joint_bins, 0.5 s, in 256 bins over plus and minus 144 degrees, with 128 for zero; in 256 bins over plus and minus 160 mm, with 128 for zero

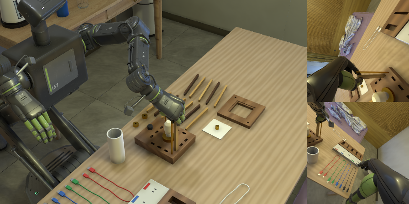R joints 7 115 30 117 -72 78 -142, 368 -327 306, 0 0 -100, 100 0 0, 96, tips 15 -12 123, 21 106 124, 4 106 125, -13 107 122, -28 104 102. L joints 115 1 -114 61 79 -80 49, 627 50 182, 1 44 -90, -100 3 0, 0, tips 16 -38 124, 17 -55 125, 6 -44 67, -10 -40 59, -21 -41 54. Torso joints 258. Base. Camera 1195 -809 1128, -47 61 -64, 80 59 -3

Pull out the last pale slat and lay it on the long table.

128 128 128 128 128 128 128 255 128 128 128 128 128 128 128 128 128 128 128 128 128 128 128 129 128 130 126 129 126 125 0 128 128 128 128 128 128 128 127 126 128 127 127 128 127 126 128 128 128 128
